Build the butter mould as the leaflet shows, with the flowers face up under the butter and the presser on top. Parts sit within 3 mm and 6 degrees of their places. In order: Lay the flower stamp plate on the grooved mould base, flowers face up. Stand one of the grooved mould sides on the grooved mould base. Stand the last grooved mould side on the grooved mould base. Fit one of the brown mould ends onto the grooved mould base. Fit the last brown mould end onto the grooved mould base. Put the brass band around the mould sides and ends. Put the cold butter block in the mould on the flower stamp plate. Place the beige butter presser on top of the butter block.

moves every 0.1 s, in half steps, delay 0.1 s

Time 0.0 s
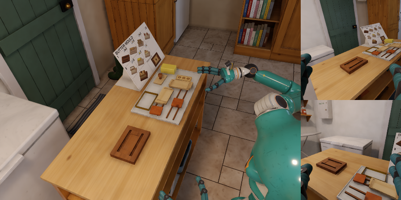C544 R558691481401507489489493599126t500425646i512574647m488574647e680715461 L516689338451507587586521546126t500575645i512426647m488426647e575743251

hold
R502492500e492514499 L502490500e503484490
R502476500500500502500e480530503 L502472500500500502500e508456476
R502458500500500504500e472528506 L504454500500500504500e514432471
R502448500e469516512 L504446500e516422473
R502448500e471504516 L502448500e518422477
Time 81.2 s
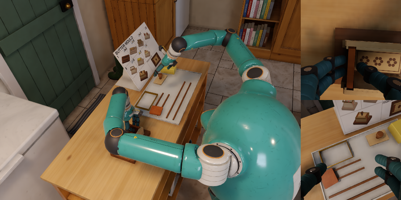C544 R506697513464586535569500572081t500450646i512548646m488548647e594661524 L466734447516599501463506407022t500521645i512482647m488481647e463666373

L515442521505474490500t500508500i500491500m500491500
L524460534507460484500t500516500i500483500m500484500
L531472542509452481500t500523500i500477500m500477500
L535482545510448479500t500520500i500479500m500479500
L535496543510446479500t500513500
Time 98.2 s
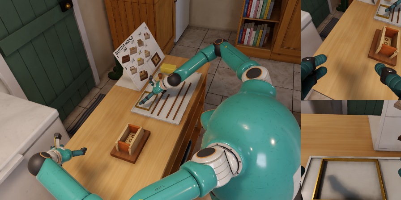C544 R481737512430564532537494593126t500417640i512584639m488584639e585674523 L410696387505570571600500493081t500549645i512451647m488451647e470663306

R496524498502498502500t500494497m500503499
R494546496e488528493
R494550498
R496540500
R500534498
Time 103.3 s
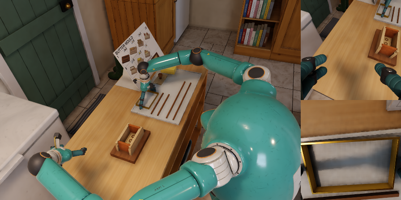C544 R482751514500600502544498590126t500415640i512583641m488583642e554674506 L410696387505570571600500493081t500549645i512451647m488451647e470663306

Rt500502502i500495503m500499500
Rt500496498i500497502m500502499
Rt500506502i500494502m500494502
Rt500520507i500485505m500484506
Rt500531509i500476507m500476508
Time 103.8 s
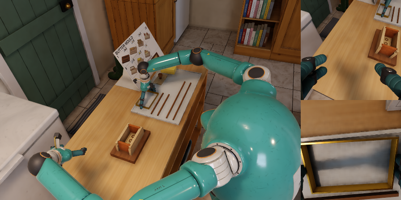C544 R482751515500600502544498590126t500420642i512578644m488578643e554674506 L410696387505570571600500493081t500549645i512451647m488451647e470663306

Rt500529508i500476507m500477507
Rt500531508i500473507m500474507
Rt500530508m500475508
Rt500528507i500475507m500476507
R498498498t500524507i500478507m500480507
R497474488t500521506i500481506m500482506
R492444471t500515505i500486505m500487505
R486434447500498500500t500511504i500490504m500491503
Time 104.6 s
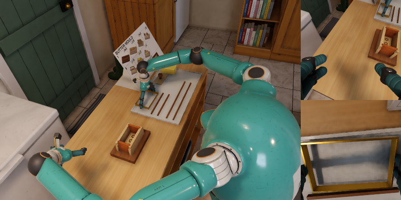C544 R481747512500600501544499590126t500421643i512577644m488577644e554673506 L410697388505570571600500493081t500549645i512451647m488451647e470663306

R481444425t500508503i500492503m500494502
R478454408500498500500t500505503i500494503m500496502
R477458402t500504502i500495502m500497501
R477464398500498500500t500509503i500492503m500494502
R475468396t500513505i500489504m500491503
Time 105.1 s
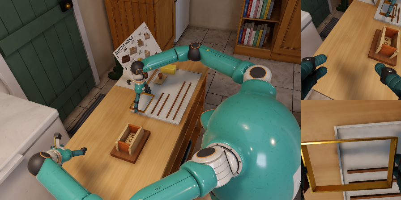C544 R475732487500600502543498590126t500419642i512577645m488578644e547663500 L410696387505570571600500493081t500549645i512451647m488451647e470663306

R473472396500498500500t500514505i500488504m500491504
R473474396t500517506i500485505m500488505
R473476398498498500500t500518506i500484505m500487505
R473478398t500517506i500485505
R475482398500498500500t500516506m500488504
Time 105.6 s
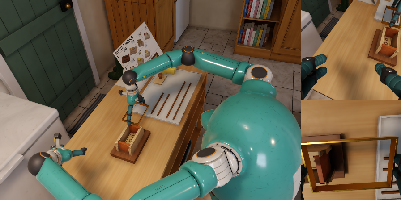C544 R468726461500600501541499591126t500421643i512577645m488577645e538661489 L410696387505570571600500493081t500549645i512451647m488451647e470663306

R477488400500496500500
R475496404t500514505i500487504m500490503
R478506414t500513505i500488504m500492503
R484522437i500489504
R491532463
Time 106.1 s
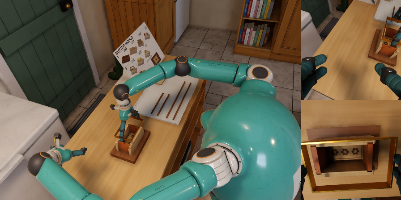C544 R461726434500600501540499592126t500420642i512577645m488577644e528662467 L410696387505570571600500493081t500549645i512451647m488451647e470663306

R495524484i500488504
hold
hold
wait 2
R502500504
R501502508500500498500
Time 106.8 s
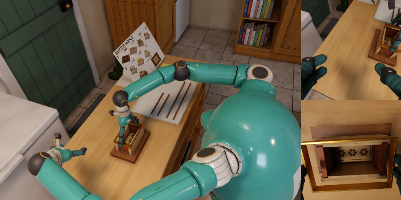C544 R461729432500600501540499592126t500420642i512577645m488577644e527663464 L410696387505570571600500493081t500549645i512451647m488451647e470663306

R501504510500502498500
R502504504
R500504502
R500508500
R500510498
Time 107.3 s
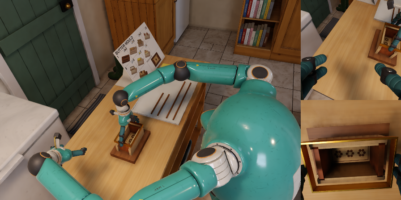C544 R461730434501600501540498591126t500420642i512577645m488577644e527664465 L410696387505570571600500493081t500549645i512451647m488451647e470663306

R500510500
R500510500
R500512500
R500512500m500493503
R500508500
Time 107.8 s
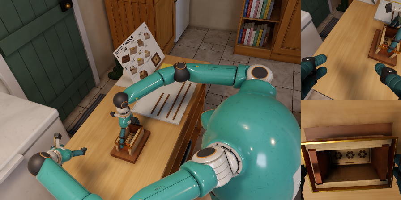C544 R461733433501600501540498591126t500420642i512577645m488577644e527666465 L410696387505570571600500493081t500549645i512451647m488451647e470663306

hold
R500500500
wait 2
Rt500507503i500493503m500496502
Rt500501500i500499500m500499500
R500500500500500502500t500499499i500501499m500501499
Rt500498498i500502498m500502498
Rt500497498i500503498m500504498
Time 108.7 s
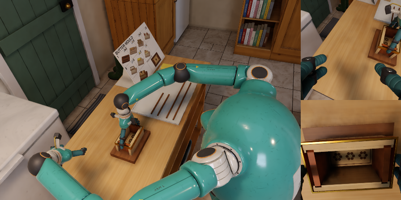C544 R461734433500600501540499591126t500419641i512579644m488579643e527666465 L410697387505570571600500493081t500549645i512451647m488451647e470663306

R502496504t500493496i500506496m500506496
R507474519502498502500t500494497i500506497
R513452539504498504500t500507505i500498502m500496503
R525456570503498508500t500514507i500491506m500490506
R537474595505496510500t500515506i500489506m500489506
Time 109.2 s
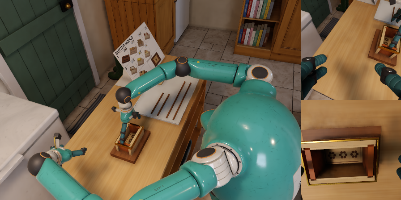C544 R463727440497600503539498592126t500417641i512582642m488582642e529662471 L410696387505570571600500493081t500549645i512451647m488451647e470663306

R543484607505494512500t500510503i500488504m500488504e559470604
R542486609505494512500t500504501i500488501m500489501
R542488609507496513500i500487500m500487500
R542492609507496513500t500502500i500489500m500489500
R544494611507496513500t500508500i500488500m500489500
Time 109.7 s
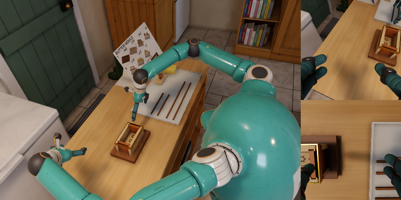C544 R474723469485598509536497593115t500429646i512562647m488562647e546655498 L410696387505570571600500493081t500549645i512451647m488451647e470663306

R544498611505496512500t500511500i500488500m500488500
R544500611505494512500t500510500i500488500m500489500
R542500609507494513500t500509500i500490500m500489500
R540500609507496515500t500508500i500495500m500495500
R542502611507496515500t500509500i500496500m500496500e588496536
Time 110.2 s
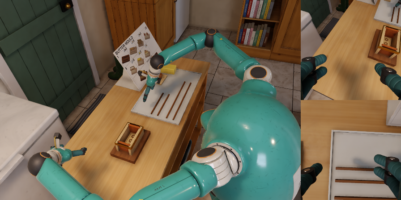C544 R486723500472595513531496595085t500444646i512545647m488546647e570654516 L410696387505570571600500493081t500549645i512451647m488451647e470663306

R542502613507496513500t500510500i500498500
R542500613507496513500t500501500i500497500m500497500
R544500611507494515500t500510499i500489499m500489499
R544502611507494515500t500503500i500499500m500499500
R542504609507496515500t500501500i500501500m500501500
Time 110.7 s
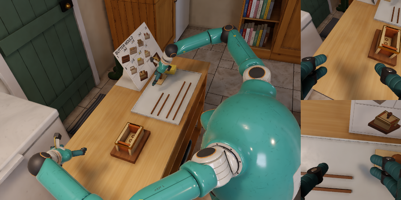C544 R499723534457589518527493596064t500456646i512538646m488538646e597656524 L410696387505570571600500493081t500549645i512451647m488451647e470663306

R541506607507496513500t500499500i500505500m500505500
R541510607505496512500i500503500e544508503
R539512607505496514500t500501500e538508501
R539516607507496515500
R539516607507496513500
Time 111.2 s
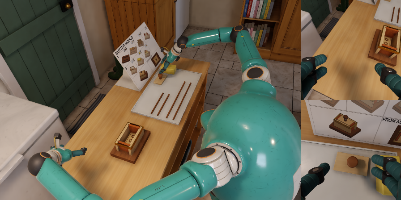C544 R509725561447582521525492597070t500455646i512542646m488542646e607658525 L410696387505570571600500493081t500549645i512451647m488451647e470663306

R541518605507496513500
R537516597507496513500
R522510558505496508500
R507504519
hold
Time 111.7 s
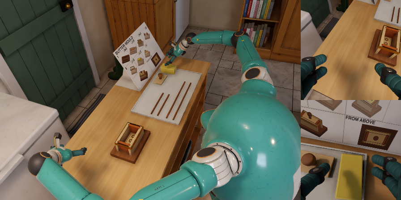C544 R517729583438576522522489597070t500456646i512542646m488543646e610666525 L410696388505570571600500493081t500549645i512451647m488451647e470663306

hold
hold
hold
R504524500
R506548498498502500500
